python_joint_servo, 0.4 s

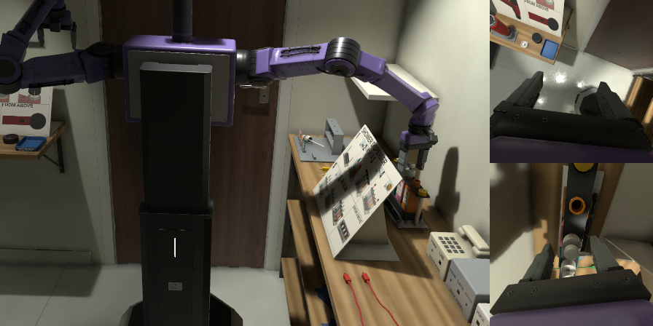R joints 60 135 71 76 -36 -69 -73, -28 -762 162, 0 -1 -100, -34 94 0, 64. L joints 106 124 126 138 -21 -138 -102, 257 449 453, 41 14 -90, 19 -98 -7, 94. Torso joints 829. Base. Camera -1521 -147 828, 91 -4 -41, -2 -100 5
right.servo_j([1.049, 2.353, 1.241, 1.327, -0.637, -1.207, -1.281])
right.gripper.move(0.064)
left.servo_j([1.858, 2.156, 2.191, 2.413, -0.361, -2.403, -1.778])
left.gripper.move(0.094)
torso.move(0.829)
base.move(0.000, 0.000, 0.000)

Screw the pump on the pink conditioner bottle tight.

right.servo_j([1.216, 2.376, 1.241, 1.319, -0.783, -1.291, -1.916])
right.gripper.move(0.045)
